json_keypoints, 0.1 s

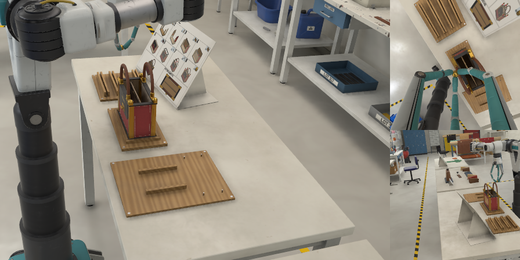R 340 211 279, 0 0 -100, 40 -92 0, 12, tips 0 -12 199, 12 7 199, -10 6 199. Base. Camera -138 -1256 909, 41 75 -53, 90 -43 8
{"arm": {"points": [340.5, 210.6, 399.2, 333.5, 225.3, 279.2, 346.5, 195.7, 279.2], "thumb": [0.0, -12.1, 198.9], "index": [12.0, 6.8, 198.8], "middle": [-10.1, 6.2, 199.0]}, "base": [0.0, 0.0, 0.000]}

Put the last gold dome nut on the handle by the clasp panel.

{"arm": {"points": [340.4, 231.7, 363.5, 336.4, 241.6, 243.5, 344.4, 223.3, 243.4], "thumb": [0.0, -1.3, 195.3], "index": [-0.1, -3.1, 193.8], "middle": [1.9, 0.2, 194.0]}, "base": [-0.1, -0.1, 0.000]}
